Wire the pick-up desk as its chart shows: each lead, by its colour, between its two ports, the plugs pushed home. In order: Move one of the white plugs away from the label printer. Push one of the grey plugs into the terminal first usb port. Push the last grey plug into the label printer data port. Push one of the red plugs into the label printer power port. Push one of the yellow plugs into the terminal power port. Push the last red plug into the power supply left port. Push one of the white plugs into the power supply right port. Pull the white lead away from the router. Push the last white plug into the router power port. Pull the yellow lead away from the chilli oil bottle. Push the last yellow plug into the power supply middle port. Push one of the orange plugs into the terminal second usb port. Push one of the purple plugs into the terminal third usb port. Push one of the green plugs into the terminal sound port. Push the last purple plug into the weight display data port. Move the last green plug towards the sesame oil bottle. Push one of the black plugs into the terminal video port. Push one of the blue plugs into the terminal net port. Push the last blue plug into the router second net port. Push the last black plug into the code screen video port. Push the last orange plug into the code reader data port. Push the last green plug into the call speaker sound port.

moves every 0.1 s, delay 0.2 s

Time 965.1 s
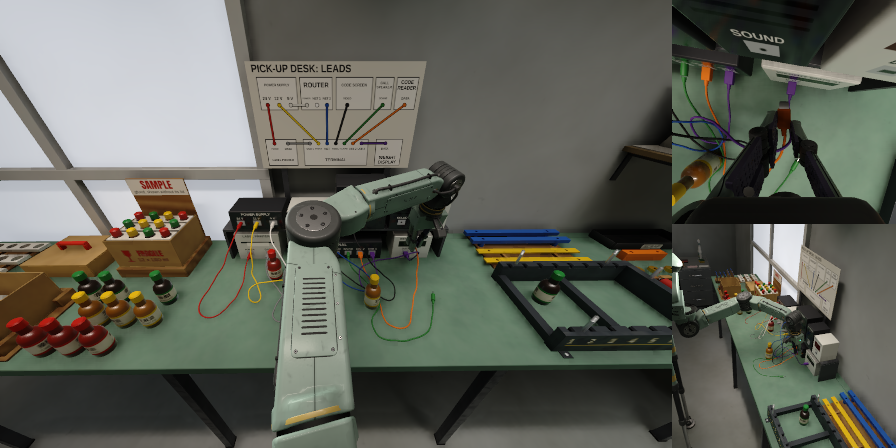C533 R568608393497597523599500513016e495557331 E500533

R530482511500507500500e537498497
R518493520500505500500e532503498
R506500524
R500502516
R499501506
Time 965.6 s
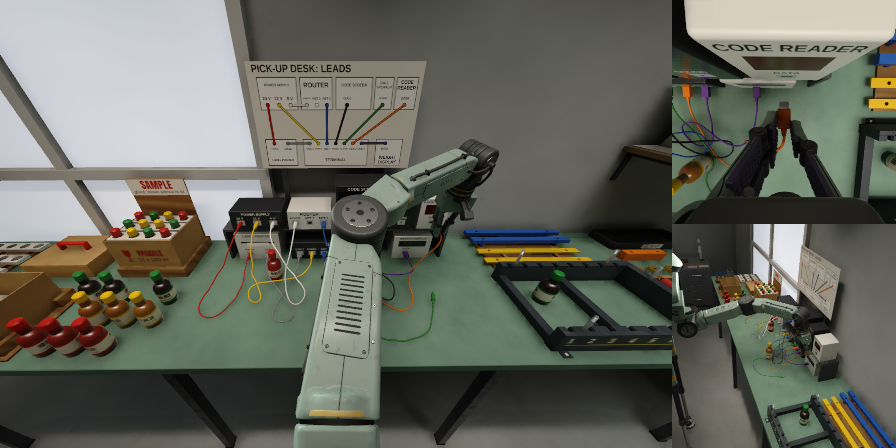C533 R582599397500597523600500501016e511556330 E500533

hold
hold
hold
hold
hold
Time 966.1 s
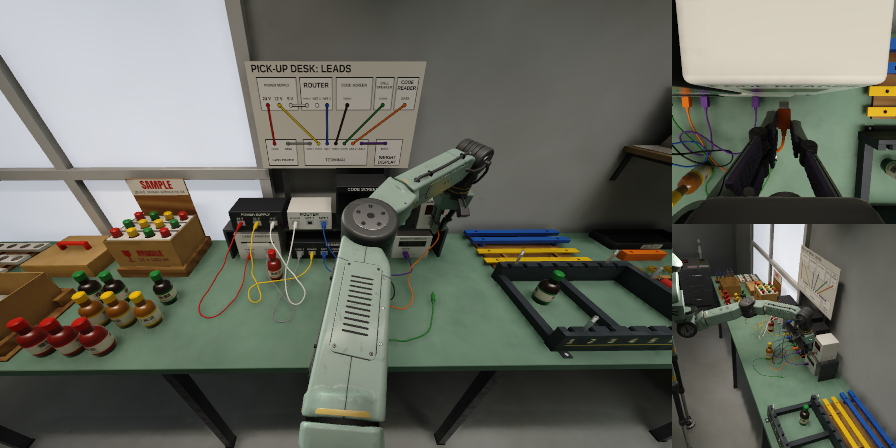C533 R582599401500597524600500501016e514557330 E500533

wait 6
R501500506499499500500
R501500511498499500500
R501500511
R501500509
R500500510
R501500512
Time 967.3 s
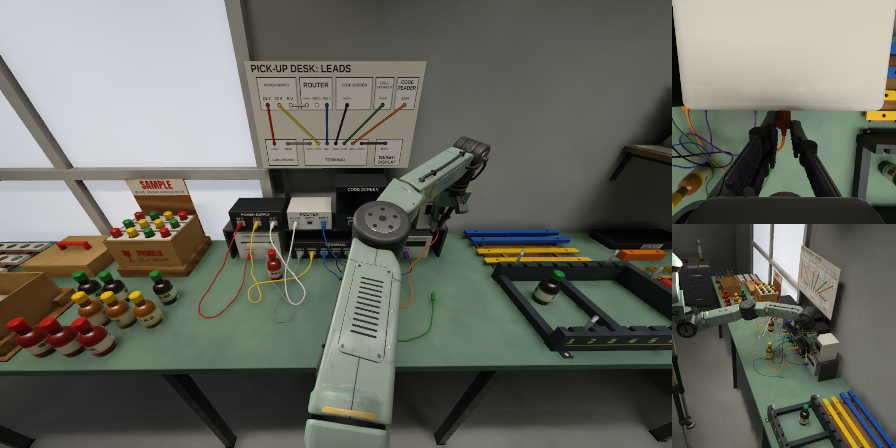C533 R583599404500598521600500502016e519558329 E500533

hold
hold
R501500503
R501500500
R501500500
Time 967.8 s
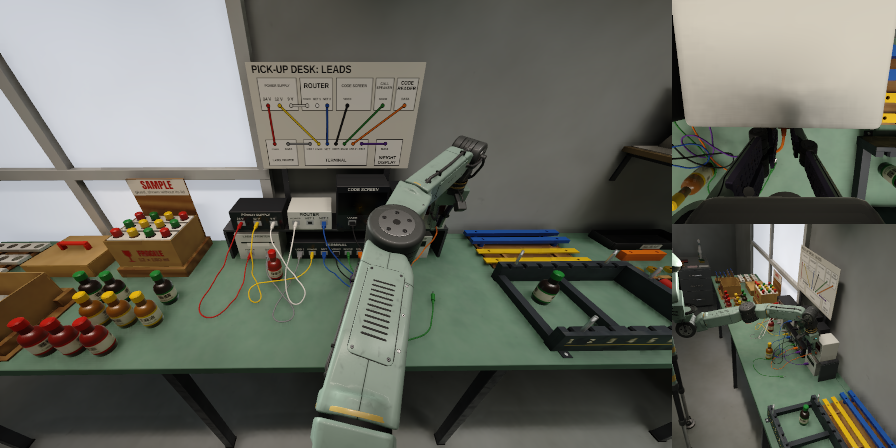C533 R583599406499598520600501502016e525559329 E500533

hold
hold
R501500500500501500514
R501500500500501500512
hold
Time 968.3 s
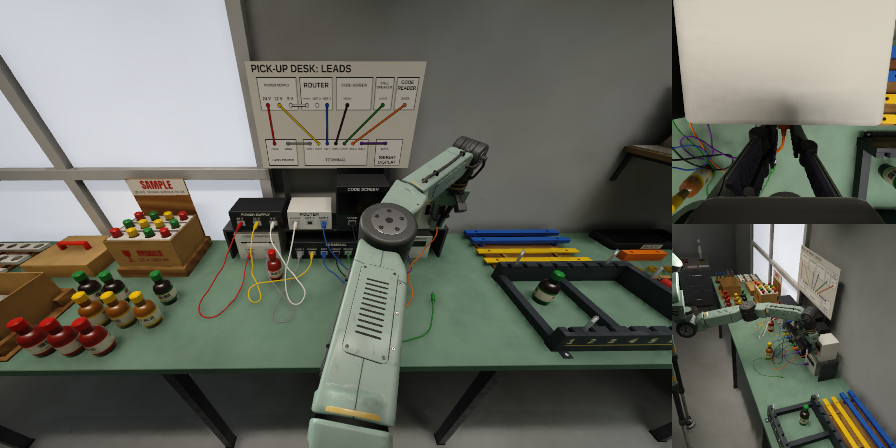C533 R583599406500598521600500502017e522558329 E500533

hold
hold
hold
R500493496
R499482489
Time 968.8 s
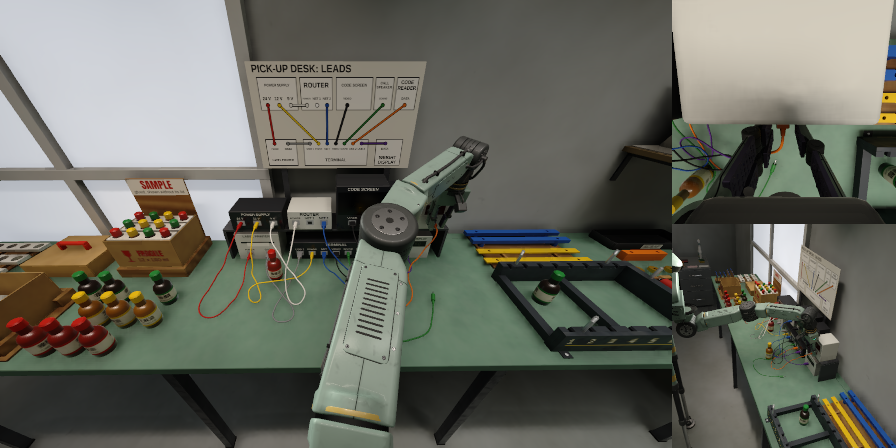C533 R583599405500598521600500501028e522558329 E500533

R497478477500503501492e478484499
R493484463500507503500e463482500
R491492453500510504500e457484500
R491497449500511504500e461487499
R491507450499510505500e467492498
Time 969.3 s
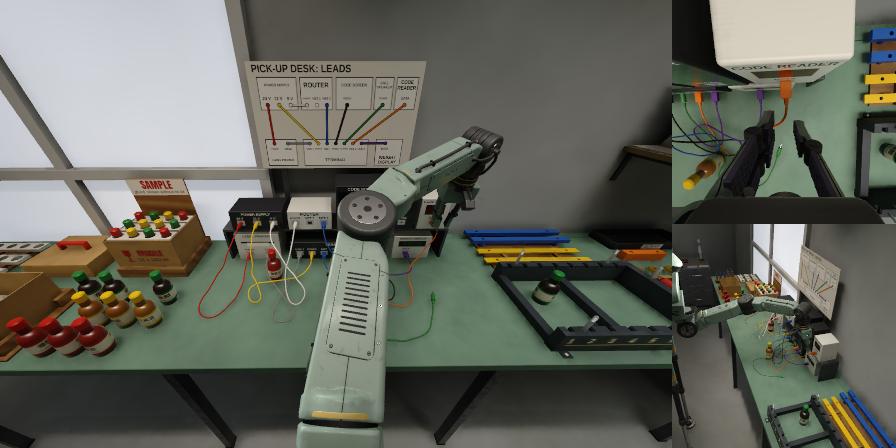C533 R581592393499597522600503494021e512552329 E500533

R492521455499509504500e472500500
R493535464499508504500e477508502
R495545472499506503500e484515505
R497549479499504502500e489519506
R497552481499504502500e491520506
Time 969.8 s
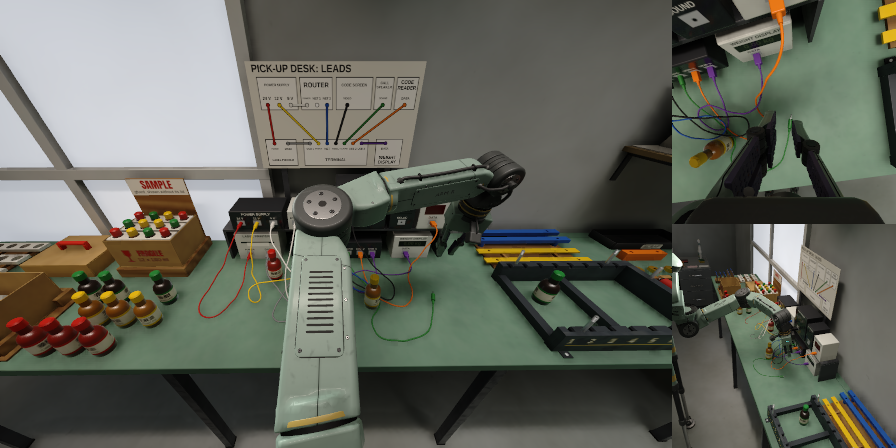C533 R577601371495597524597510478020e495550329 E500533

R497548483499504501500e493518505
R497542485499503501500
R498528490500502501500
R499513495
hold
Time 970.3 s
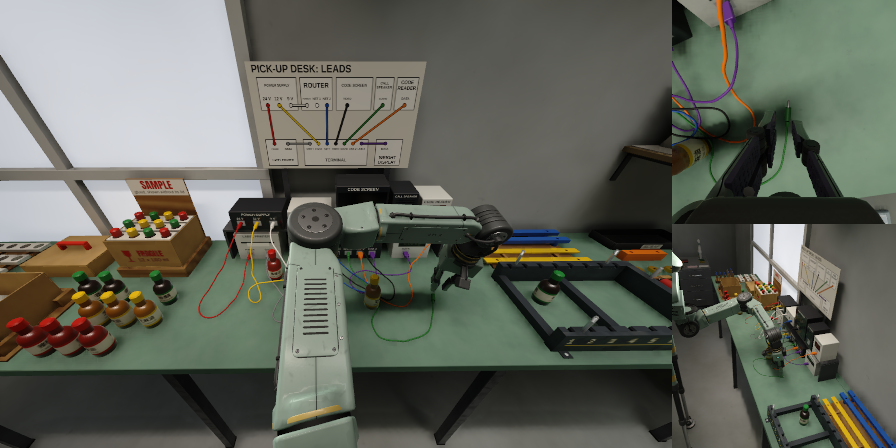C533 R575626361494597524595513471020e490560331 E500533

hold
R500500500
R499508500499501500500
R499521501500503500500
R499528502500503500500e497512502
R499527502500502500500e500511502
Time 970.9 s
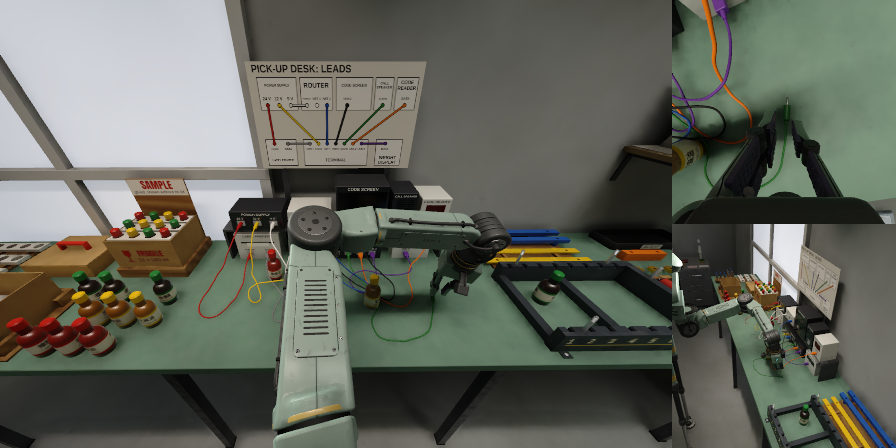C533 R575630361494597524594513470020e490564332 E500533

R500520500
R500510500
hold
hold
R500502500500500500480
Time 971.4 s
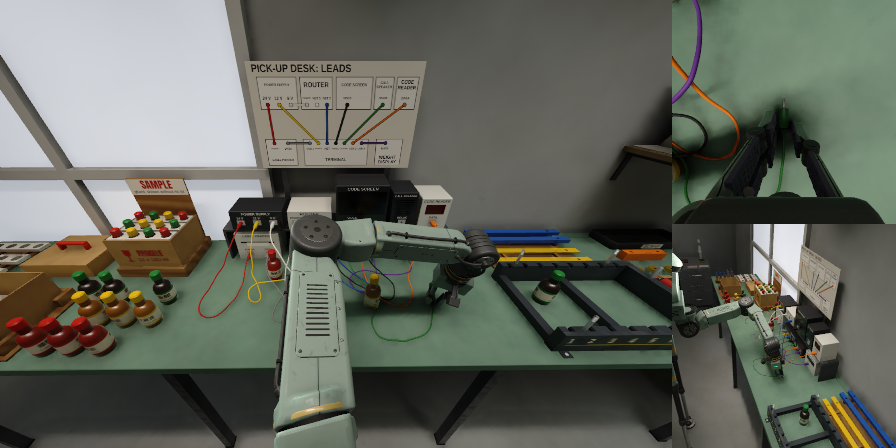C533 R575639361495597524594513467020e490567333 E500533

hold
hold
hold
hold
hold
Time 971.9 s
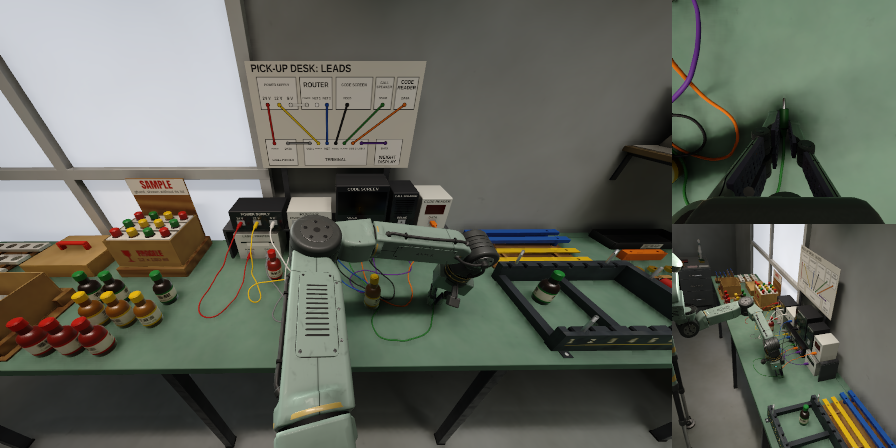C533 R575639361495597524594513467011e490567333 E500533

hold
hold
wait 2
R498486501
R496471501500499500500
R489460503499497499500e489479494
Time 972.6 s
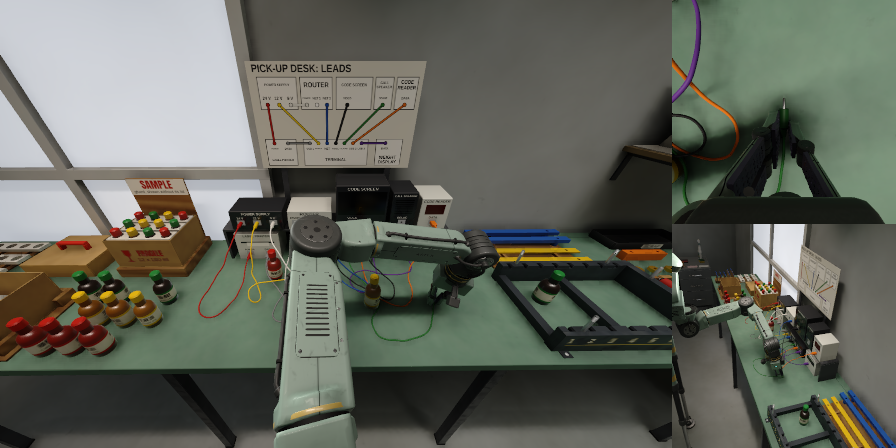C533 R575639361495597524594513467011e489566333 E500533

R483457507499494498500e483478492
R479459514499492497500e482482492
R479461521499490497500e485486493
R480464531499488497500e490488494
R483468537500488496500e496491496
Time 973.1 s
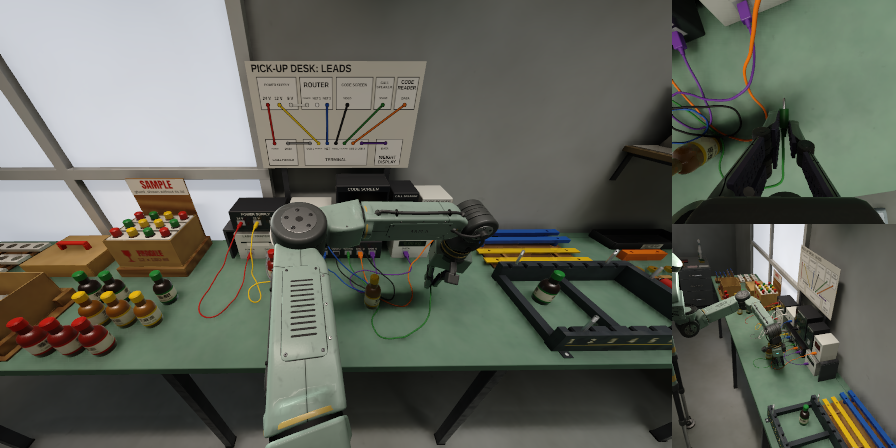C533 R567618366497597523597509476011e481557329 E500533

R485471540500487496500e500494498
R486474540500487496500e504495499
R489481539501490497500e509498501
R492486539501493498500e513500502
R495494534501496499500
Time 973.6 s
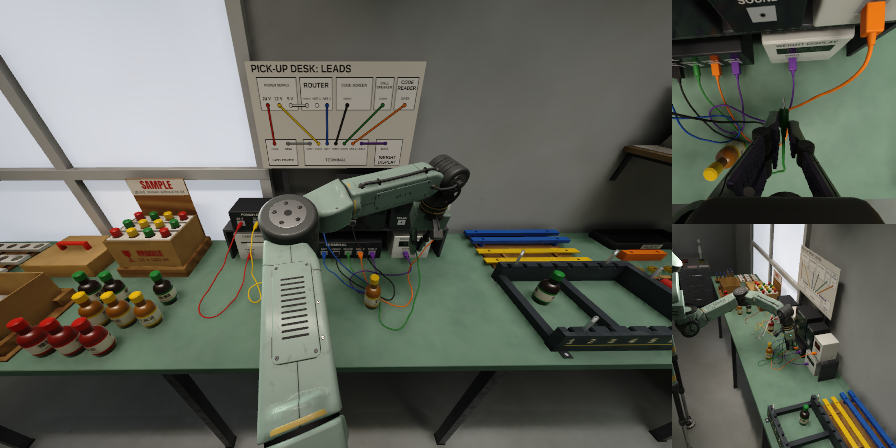C533 R559603383499598521600502497011e481554328 E500533

R498500528
R500502517
hold
hold
hold
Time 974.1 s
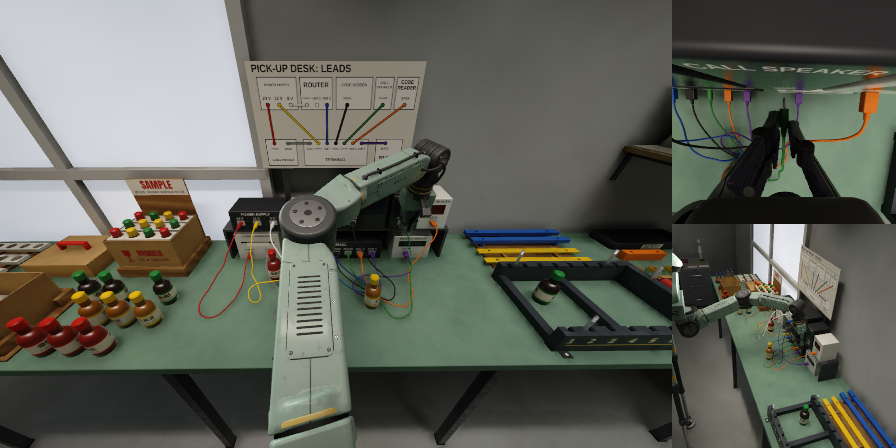C533 R557600399499598521600500504011e489555330 E500533

R500501505500501500500
R499501509500502500500
R499500510
R500500510
R500500511
